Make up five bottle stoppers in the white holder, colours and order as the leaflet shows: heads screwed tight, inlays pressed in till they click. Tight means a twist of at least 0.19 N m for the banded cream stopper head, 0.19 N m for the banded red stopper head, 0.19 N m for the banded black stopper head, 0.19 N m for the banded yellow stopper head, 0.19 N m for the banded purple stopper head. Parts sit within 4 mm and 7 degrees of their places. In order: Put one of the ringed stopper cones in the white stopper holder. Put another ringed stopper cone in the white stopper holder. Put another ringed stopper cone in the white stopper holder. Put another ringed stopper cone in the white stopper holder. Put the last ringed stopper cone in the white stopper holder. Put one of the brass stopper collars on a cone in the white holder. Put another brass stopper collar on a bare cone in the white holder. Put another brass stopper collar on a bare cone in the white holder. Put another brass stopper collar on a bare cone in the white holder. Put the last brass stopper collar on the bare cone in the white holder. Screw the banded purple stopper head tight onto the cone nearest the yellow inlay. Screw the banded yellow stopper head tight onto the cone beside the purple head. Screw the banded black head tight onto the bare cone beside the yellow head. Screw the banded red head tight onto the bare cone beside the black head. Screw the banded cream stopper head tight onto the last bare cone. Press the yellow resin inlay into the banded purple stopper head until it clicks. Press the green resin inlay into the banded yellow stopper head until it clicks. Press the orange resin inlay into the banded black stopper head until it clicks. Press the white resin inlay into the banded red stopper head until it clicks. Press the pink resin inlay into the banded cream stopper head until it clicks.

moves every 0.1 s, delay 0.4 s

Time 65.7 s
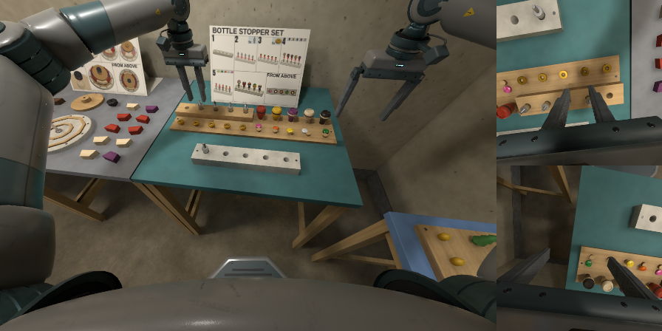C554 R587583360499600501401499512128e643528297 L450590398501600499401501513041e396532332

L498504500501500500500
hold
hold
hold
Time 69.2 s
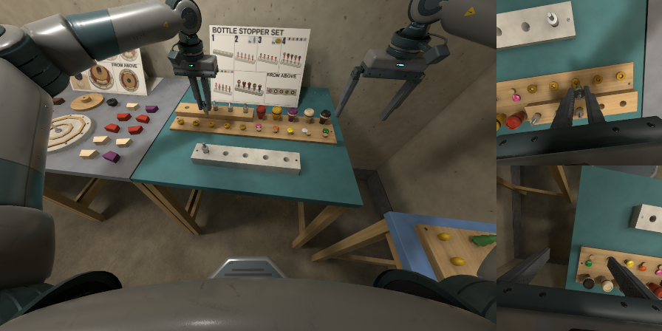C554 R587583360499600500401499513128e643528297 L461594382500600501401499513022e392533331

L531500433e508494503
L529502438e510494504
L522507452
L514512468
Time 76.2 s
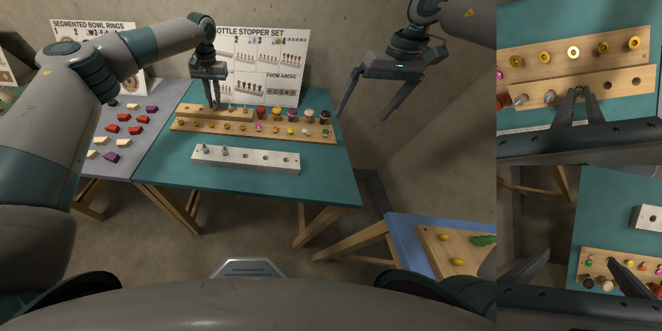C554 R587583360499600500401499512128e643528296 L463605407500600500401500513022e412539339

L528492439
L530496434
L531498433
L532499432e495494497
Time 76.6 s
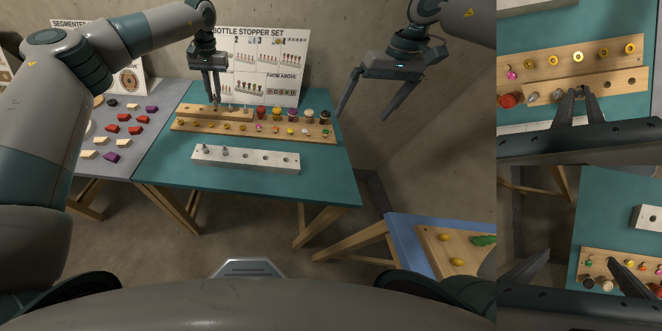C554 R587583360499600500401499512128e643528296 L466597403500600500401500513022e410535338

L533500431
L532500431
L533500431
L532499432
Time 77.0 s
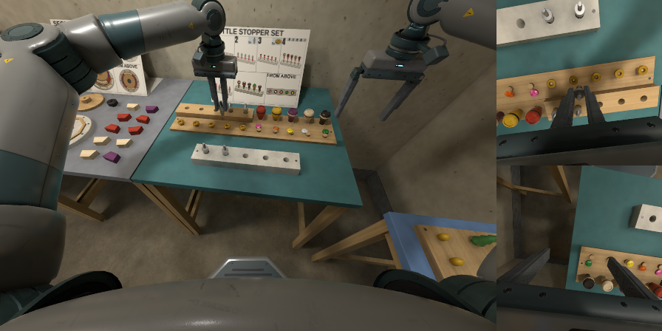C554 R587583360499600500401499513128e643528297 L476595382500600501401500513022e404533336

L532500434
L529501438
L523507452
L514511468
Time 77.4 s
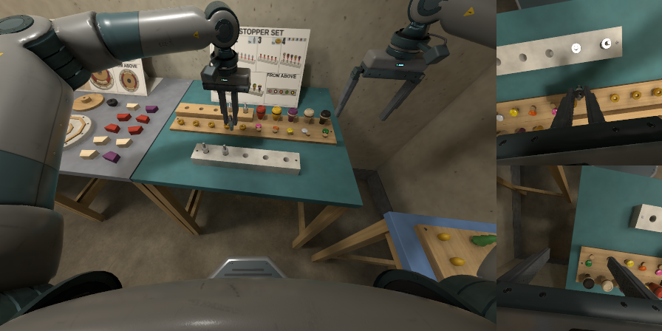C554 R587583360499600500401499512128e643528297 L485595364500600501401500513022e404531335

L507511483
L502507492
hold
hold
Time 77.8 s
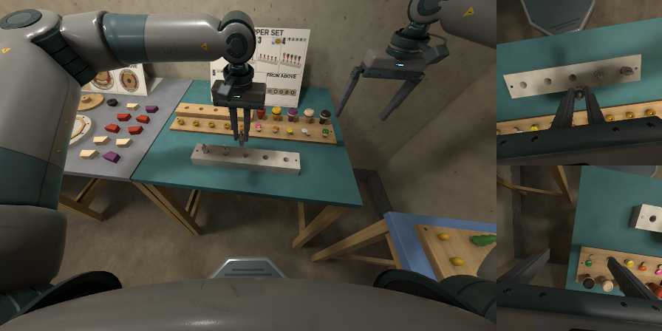C554 R587583360499600500401499512128e643528297 L494595346500600501401500513022e409529337

hold
hold
L499506499
L499513499e500505501
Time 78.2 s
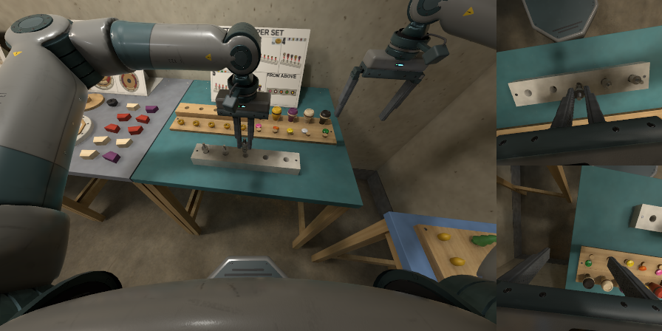C554 R587583360499600500401499512128e643528297 L496598342500600500401500513022e411531337

L499520499e501510502
L500522499
L500520499
L499516499
L499510499
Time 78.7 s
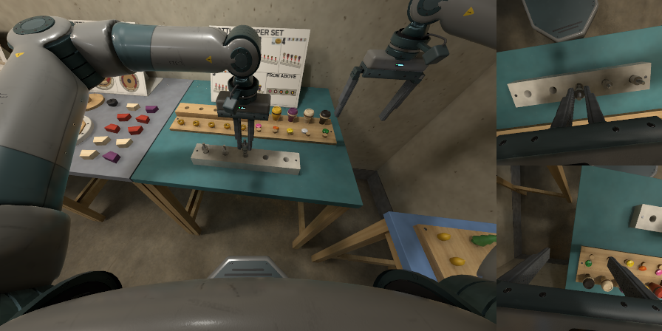C554 R587583360499600500401499512128e643528297 L496600342500600500401500513022e411532338

L499505499500500500519
L499502499500500500500
hold
hold
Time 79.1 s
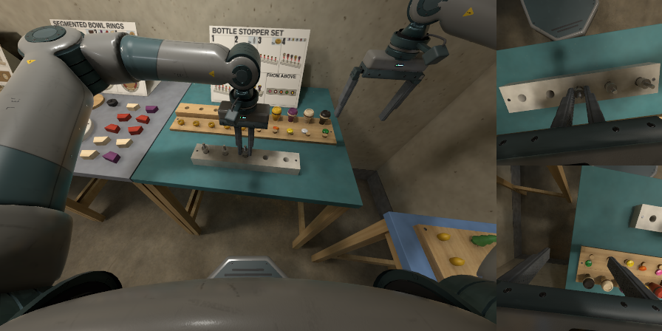C554 R587583360499600500401499512128e643528297 L496606342500600500401500513022e411535338

hold
hold
L499491499
L499483499
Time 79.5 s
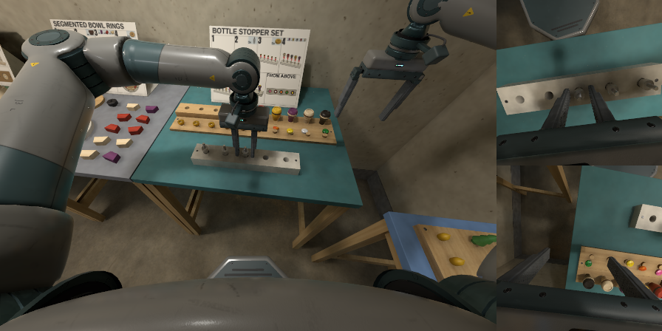C554 R587583360499600500401499513128e643528297 L496608342500600500401500513041e411536338

L499472501
L498465504
L494462518
L490463534
L485472551
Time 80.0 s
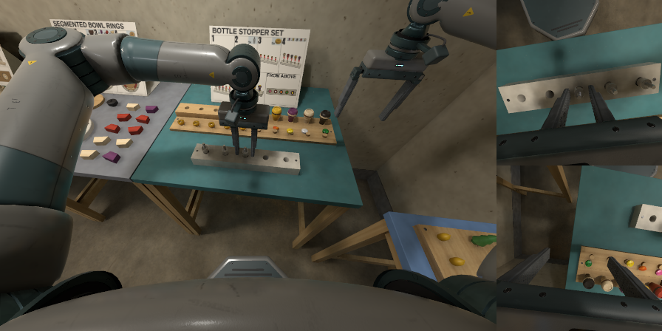C554 R587583360499600500401499513128e643528297 L496604342500600500401500513041e411534338

L482483561
L481492567e502503501
L480497569e505504502
L480499570
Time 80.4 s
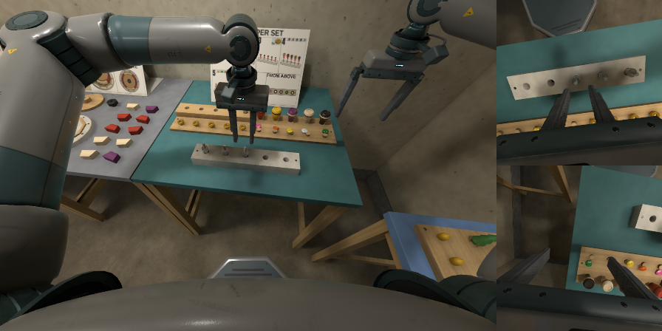C554 R587583360499600501401499512128e643528297 L494593351500600500401500513041e410529337

L480499571
L480500571
L480500571
L480501569
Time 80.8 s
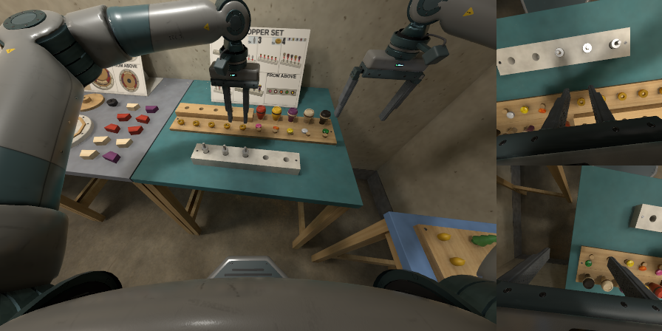C554 R587583360499600500401499512128e643528297 L489591371500600499401500513041e411530337

L481503564
L486509547
L491515528
L496514513
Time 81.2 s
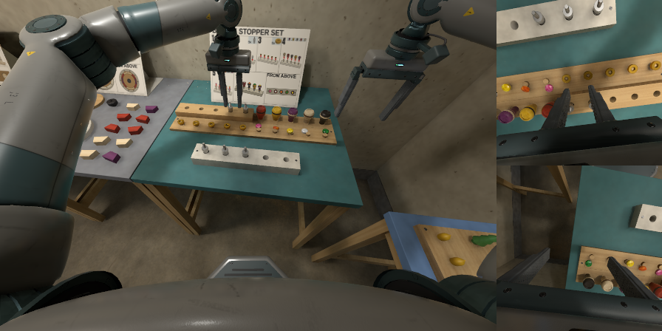C554 R587583360499600501401499513128e643528297 L484591390500600499401501513041e415531338

hold
L499503501
hold
hold
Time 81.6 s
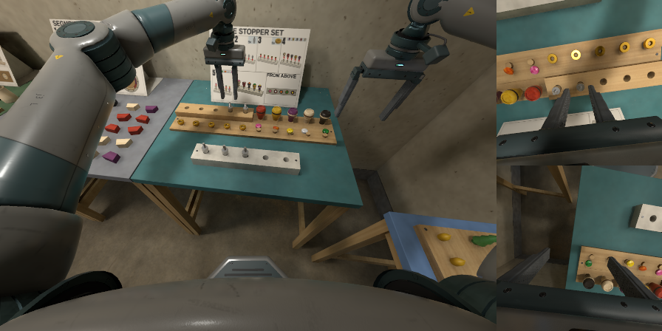C554 R587583360499600500401499512128e643528297 L479595405500600499401500513041e424534340

L499500499
hold
hold
L499509498
L499519498
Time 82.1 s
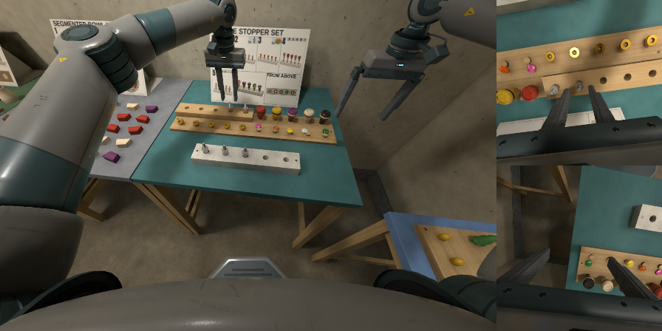C554 R587583360499600500401499513128e643528297 L480596406500600500401500513041e424535341

L499527498
L498529498
L499524498
L499517498
L499510498
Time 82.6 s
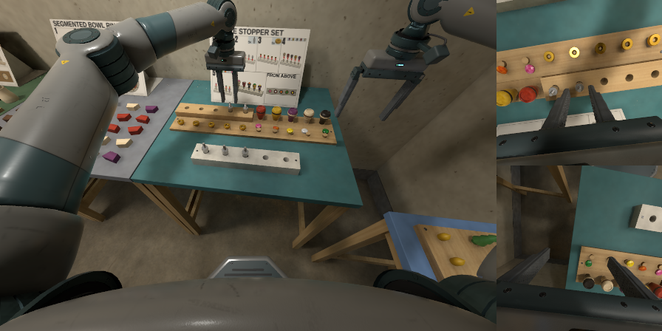C554 R587583360499600500401499513128e643528297 L480599406500600500401500513041e424536341

hold
hold
L499500499500500500460
hold
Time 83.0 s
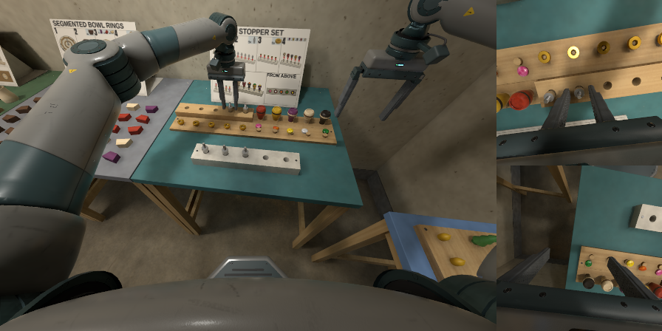C554 R587583360499600500401499512128e643528297 L479607405500600500401500513041e423541341

hold
hold
hold
hold
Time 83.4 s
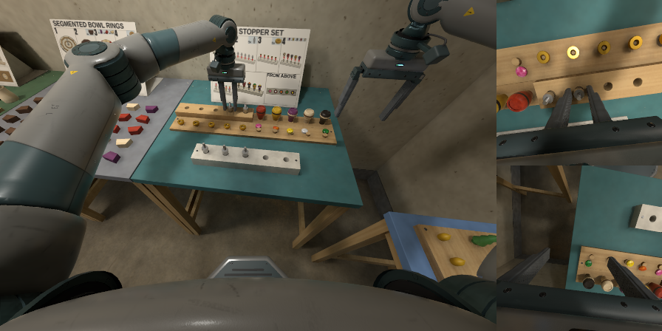C554 R587583360499600500401499512128e643528297 L479608405500600500401500513022e423541341

L500494499
L500489499
L499480499
L500474497
L503468490
L508466480
L517473464
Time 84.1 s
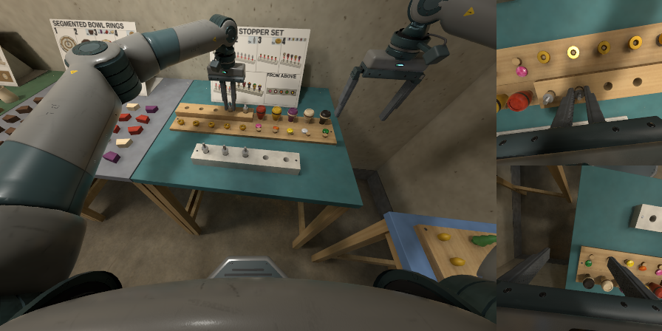C554 R587583360499600500401499513128e643528297 L479607405500600500401500513022e423541341

L524482449
L530492439e488491496
L532496435
L533498433
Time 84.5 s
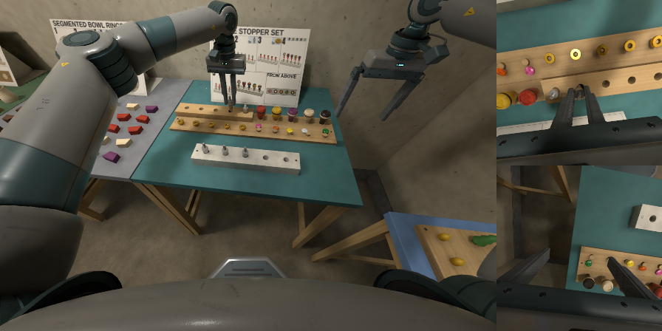C554 R587583360499600500401499512128e643528296 L481597402500600500401500513022e421535340

L533499432
L533499431
L533499431
L534500431
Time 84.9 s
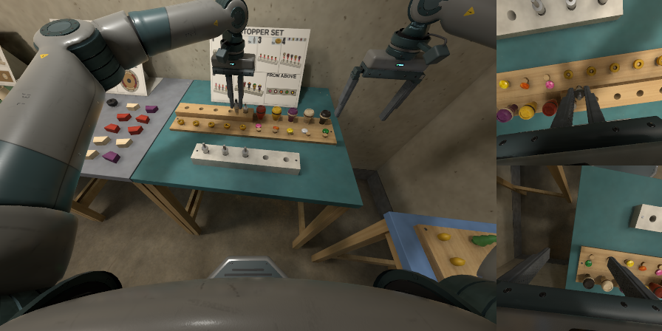C554 R587583360499600500401499513128e643528297 L489594388500600501401499513022e418532339

L534500432
L533500434e522493502
L530501438
L523506452
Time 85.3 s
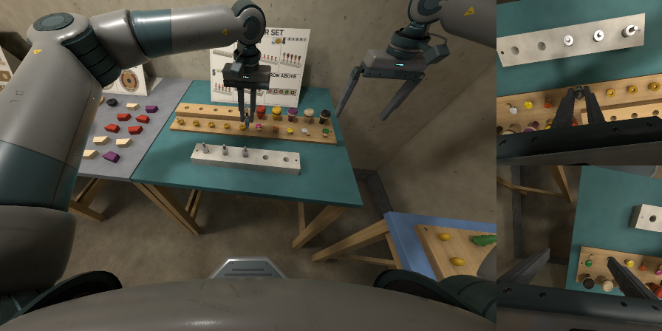C554 R587583360499600500401499512128e643528297 L500594365500600501401500513022e420530339

L515512468
L507511483
hold
hold
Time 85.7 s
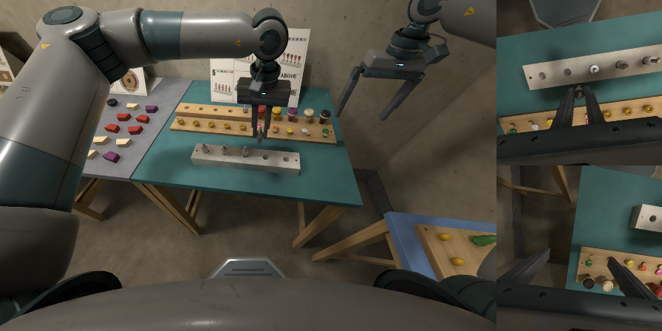C554 R586583360499600500401499512128e643528297 L510595346500600501401500513022e426528340

hold
hold
hold
L499506499
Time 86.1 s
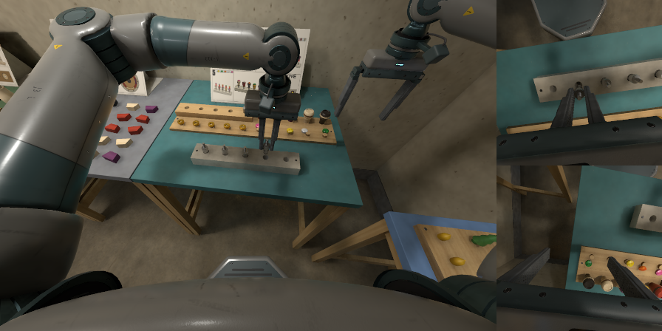C554 R586583360499600500401499512128e643528297 L513598340500600500401500513022e428529340

L499513499
L499520499
L499522499501500499500
L499519499
L499515499
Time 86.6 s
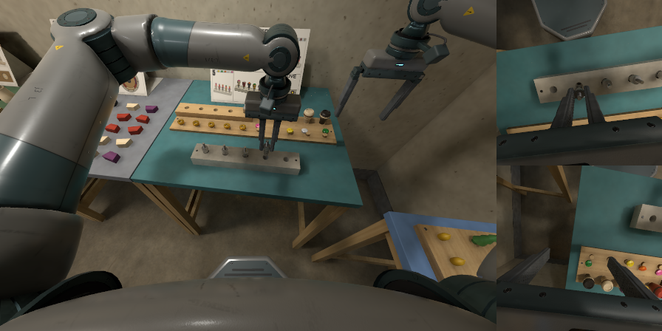C554 R586583360499600500401499512128e643528297 L513599340500600500401500513022e428530340

L499509499
L499506499500500500519
hold
hold
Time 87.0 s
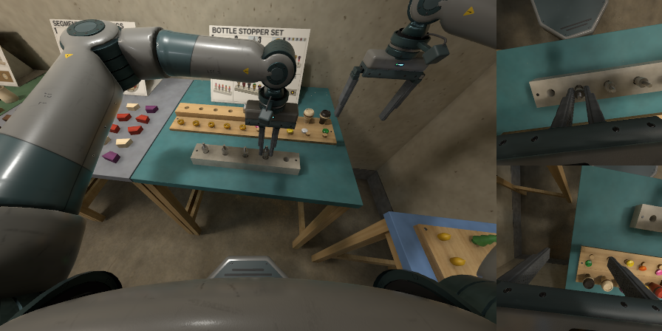C554 R586583360499600500401499512128e643528297 L513605340500600500401500513022e428535341

hold
hold
hold
L499491499
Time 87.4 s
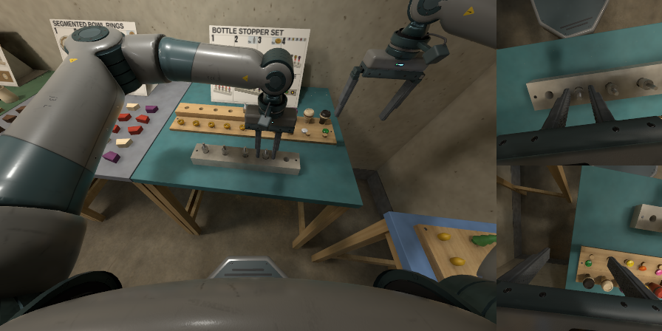C554 R586583360499600500401499512128e643528297 L513607340500600500401500513040e428536341

L499482499
L499471500
L498464504
L494459517
L490460533
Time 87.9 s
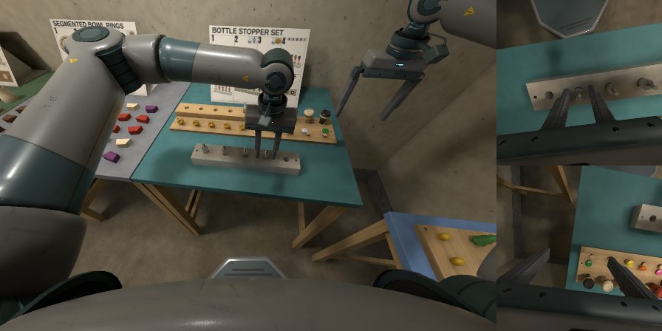C554 R586583360499600500401499513128e643528297 L513607340500600500401500513041e428536341

L485469550e493488497
L482481561e493494498
L480492568e497501500
L479497571
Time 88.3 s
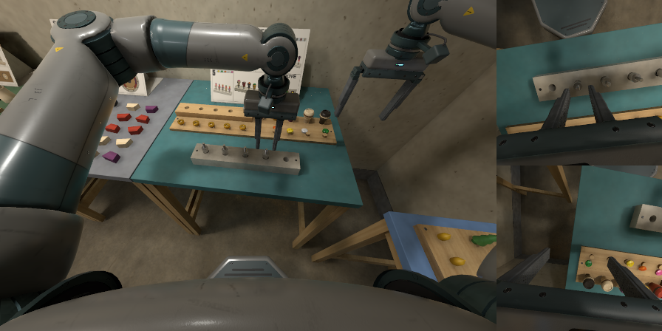C554 R586583360499600500401499512128e643528297 L512595344500600500401500513041e427529340

L479498572
L478499573
L478500573
L478501572
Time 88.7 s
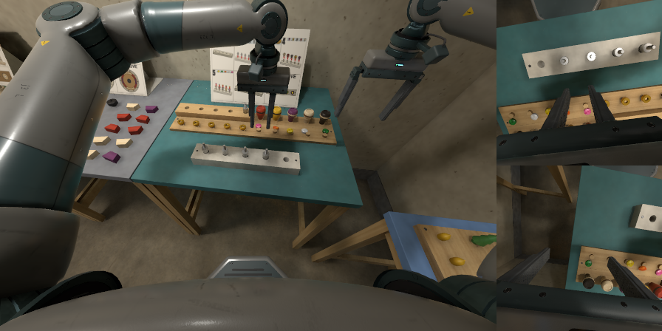C554 R586583360499600500401499512128e643528297 L508591361501600499401501513041e425527339

L479502570
L481505564
L486512546
L491518526
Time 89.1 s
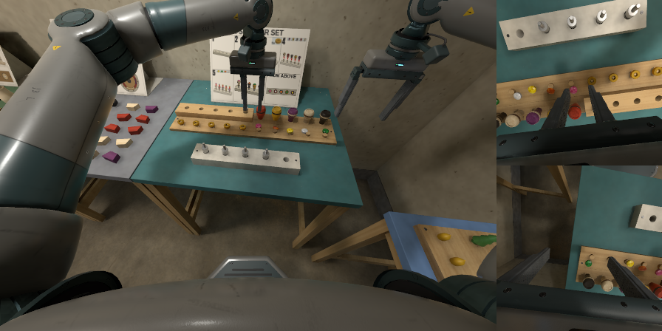C554 R587583360499600501401499512128e643528297 L502590383501600499401501513041e427530340

L495516511
hold
hold
hold
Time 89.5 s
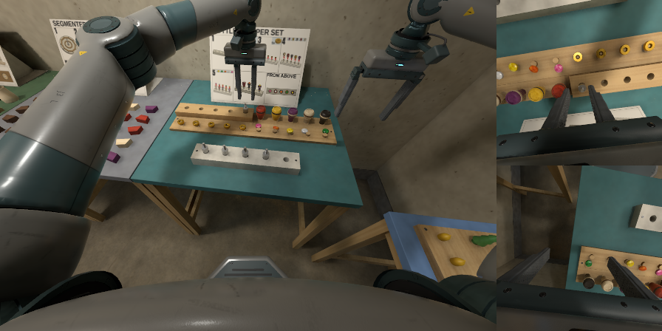C554 R586583360499600500401499513128e643528297 L496593402501600499401501513041e436533341

L500500499
hold
L499501499
L499509498
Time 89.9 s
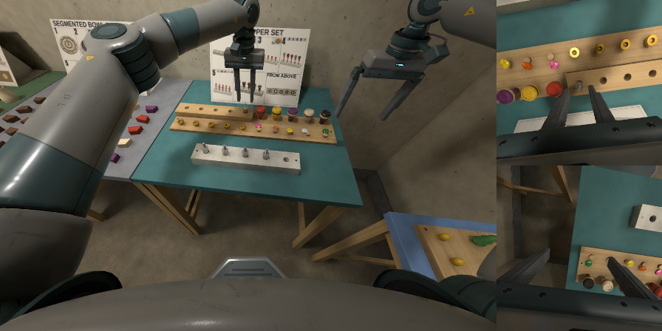C554 R586583360499600500401499512128e643528297 L496596403500600500401500513041e437535341

L498519498
L498527498
L498529498
L499524498
L499517498
L500510498
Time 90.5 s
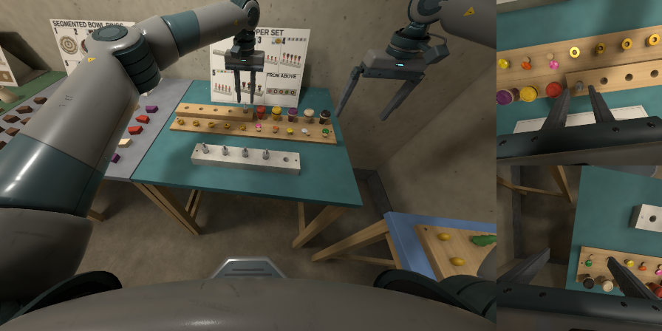C554 R586583360499600500401499513128e643528297 L496598403500600500401500513041e436536342

hold
hold
L499500499500499500460
hold
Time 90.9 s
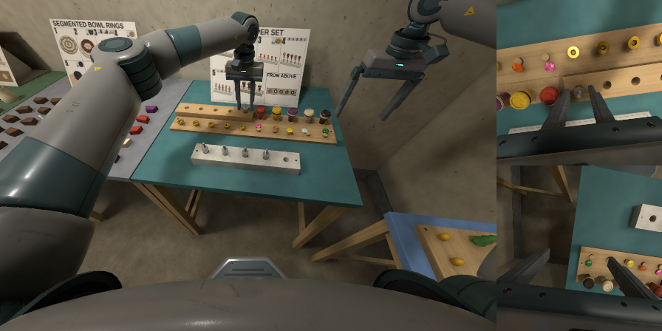C554 R586583360499600500401499512128e643528297 L496607403500600500401500513041e435541342

hold
hold
hold
hold
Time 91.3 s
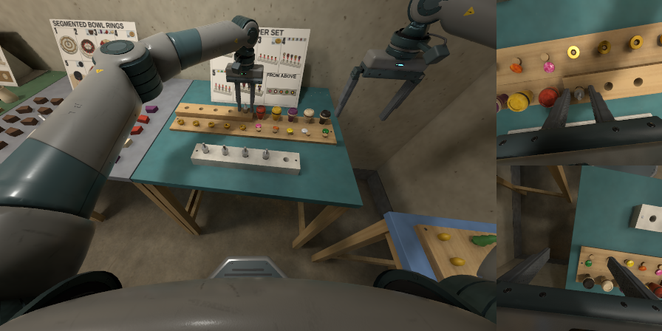C554 R586583360499600500401499512128e643528297 L496608403500600500401500513027e435541342

L499494499
L499489499
L499481499
L500474497
L504468490
L509465480
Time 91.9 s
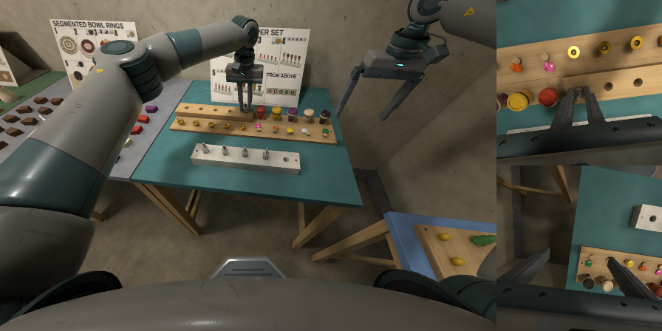C554 R586583360499600500401499513128e643528297 L496607403500600500401500512022e435541342

L517472464
L525482450
L530492439
L532496434
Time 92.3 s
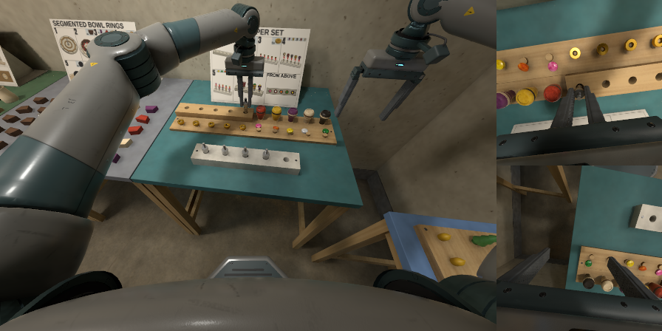C554 R586583360499600500401499512128e643528297 L497599401500600500401500512022e435536341

L533499432e502492499
L534500431e507492499
L534500432e513495500
L535499431e517496500
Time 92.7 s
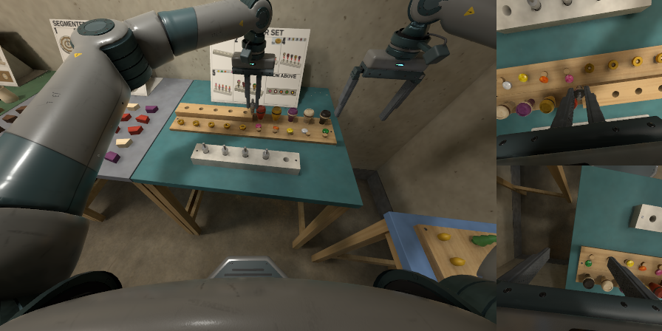C554 R587583360499600500401499513128e643528297 L505594386500600501401500512022e432533341

L535499432
L534499432
L533500433
L531501438
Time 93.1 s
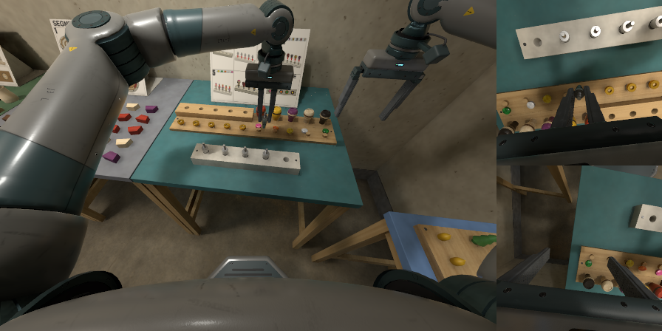C554 R586583360499600500401499512128e643528297 L516595365500600501401500512022e434530341

L524507452
L515511468
L507511483
hold
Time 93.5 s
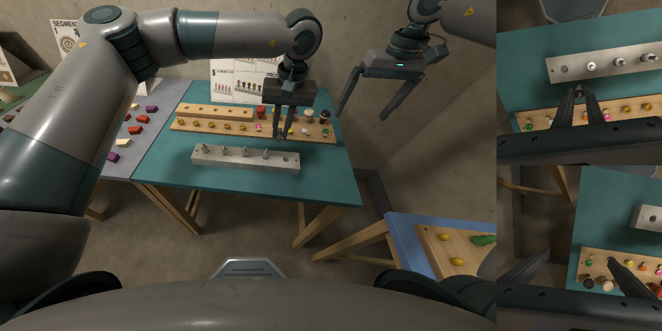C554 R586583360499600500401499512128e643528297 L526595345500600501401500512022e441528340

hold
hold
hold
L499505499
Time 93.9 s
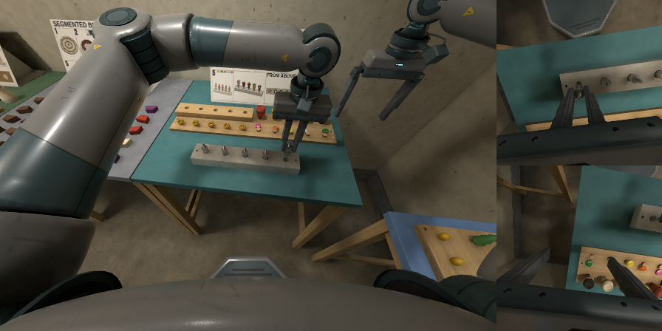C554 R586583360499600500401499512128e643528297 L530598338500600500401500512022e445529340

L499512499
L499519499
L499522499
L499520498
L499516498
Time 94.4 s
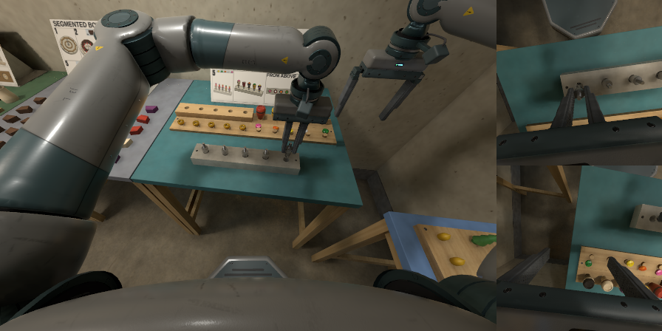C554 R586583360499600500401499512128e643528297 L530599338500600500401500512022e445531341

L499509499
L499505499500500500519
hold
hold
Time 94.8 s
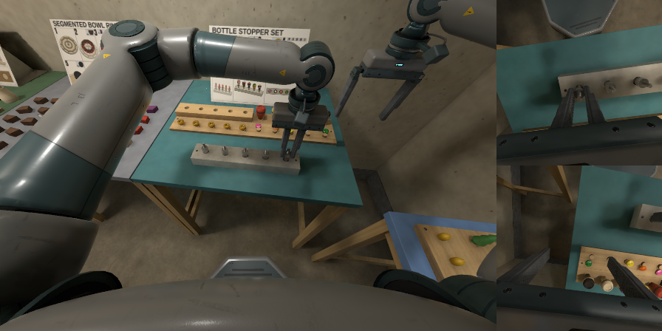C554 R586583360499600500401499512128e643528297 L530605337500600500401500512022e445534341

L499500499
hold
hold
L499492499
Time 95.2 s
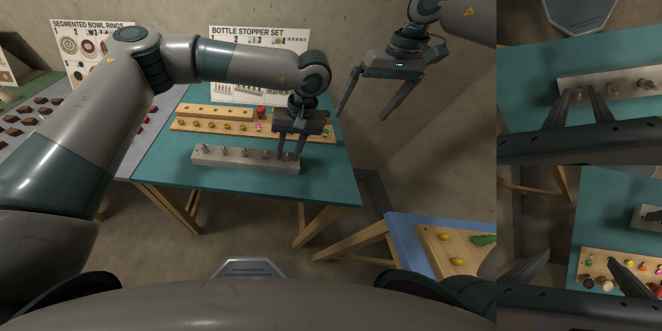C554 R586583360499600500401499512128e643528297 L530607337500600500401500512041e445536341

L499483499
L498471500
L495463503
L485463516
L473470529e476484498
L462484544
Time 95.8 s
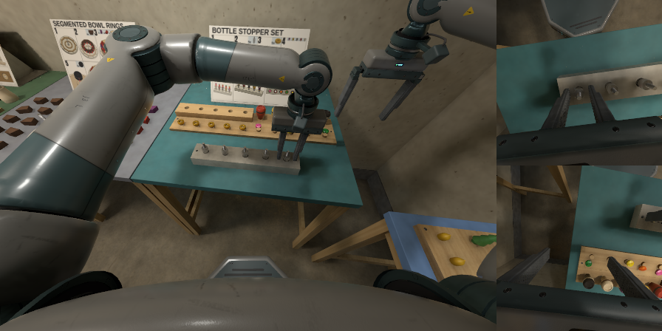C554 R586583360499600500401499513128e643528297 L530606337500600500401500512041e445535341

L454499551500501500500
L451510555
L450516557
L450518557
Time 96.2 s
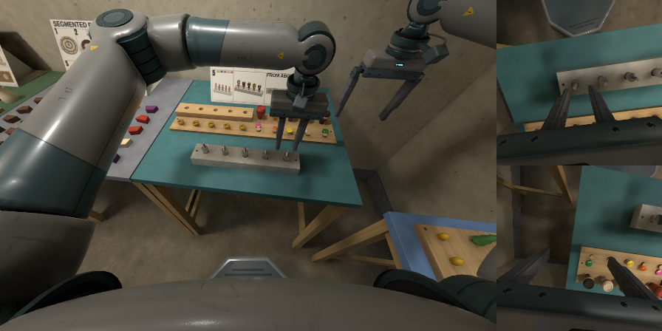C554 R586583360499600501401499512128e643528297 L527596341500600500401500512041e442529341

L449519557
L450520556
L453519553
L463520541
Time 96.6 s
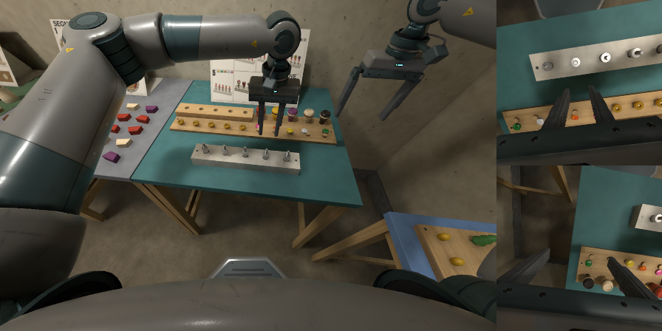C554 R586583360499600500401499512128e643528297 L514597357500600499401500513041e430531341

L475520526
L486515514
hold
hold
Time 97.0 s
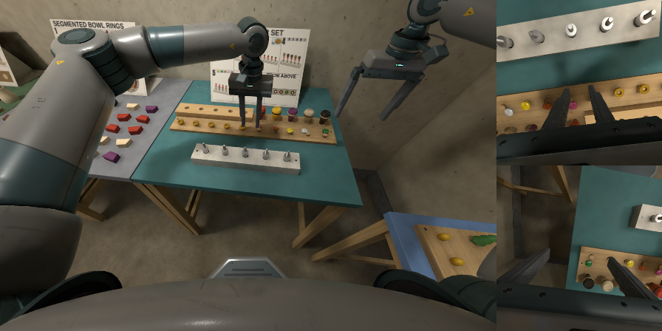C554 R587583360499600500401499512128e643528297 L499603375500600499401500513041e421537340

hold
hold
L500504499
L500509499
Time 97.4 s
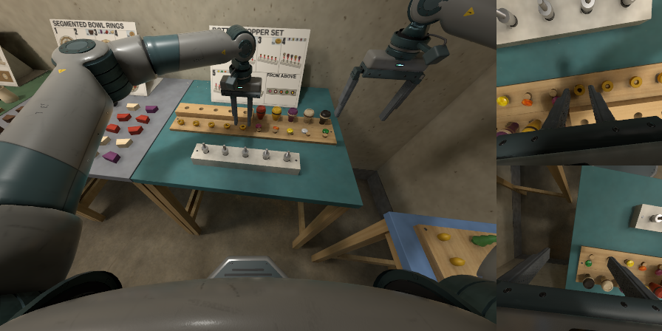C554 R587583360499600500401499512128e643528297 L493609382500600500401500513041e418540340

L500512499
L500513500
L499510499
L499508499
L499505499
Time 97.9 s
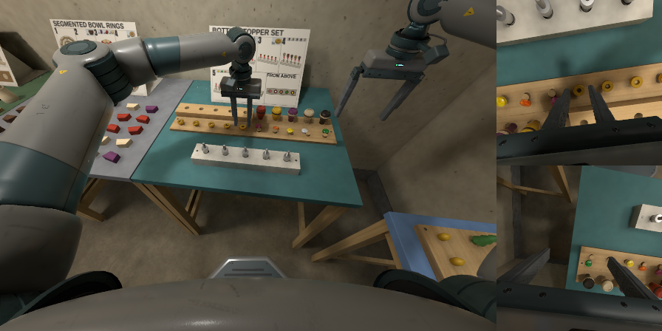C554 R587583360499600500401499513128e643528297 L493610382500600500401500513041e418542340

hold
L499501499
hold
L499499499500500500460
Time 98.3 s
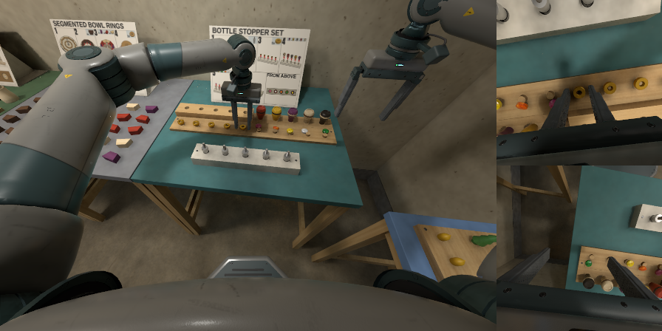C554 R587583360499600500401499512128e643528297 L493614382500600500401500513041e418543341

L499499499
hold
hold
hold
